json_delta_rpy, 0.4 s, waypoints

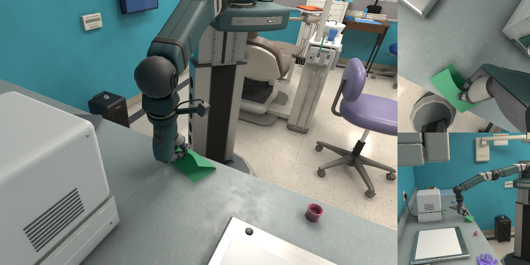R 569 -336 41, -47 58 -67, 35 -57 -74, 0, tips 13 41 125, 16 55 127, 6 45 63. Camera 1051 -454 450, -78 25 -58, 28 96 4

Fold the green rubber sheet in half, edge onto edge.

{"arm": {"position": {"x": 34.0, "y": -17.0, "z": -1.9}, "rotation": {"roll": -5.6, "pitch": -7.9, "yaw": 3.3}, "thumb": {"thumb_x": 3.9, "thumb_y": 15.3, "thumb_z": -5.2}, "index": {"index_x": 2.8, "index_y": -19.0, "index_z": -7.2}, "middle": {"middle_x": 0.0, "middle_y": -0.7, "middle_z": 0.5}}}
